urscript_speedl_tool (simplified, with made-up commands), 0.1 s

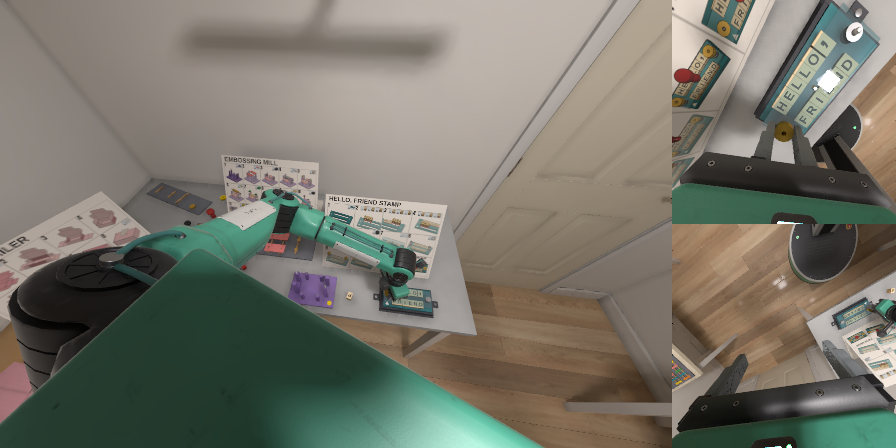R 528 332 36, 0 100 0, -88 0 48, 110. L 183 769 300, -1 100 0, 25 0 -97, 25. Base. Head 29 52. Camera 826, 0 78 62, 100 0 0

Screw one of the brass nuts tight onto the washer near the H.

right: speedl(in_tool([0.000, 0.000, 0.000, 0.00, 0.00, 0.00]), a=5)
right: rq_move(0)
left: speedl(in_tool([0.000, 0.000, 0.000, 0.00, 0.00, 0.00]), a=5)
left: rq_move(164)
set_base([0.000, 0.000, 0.00])
set_head([0.00, 0.00])
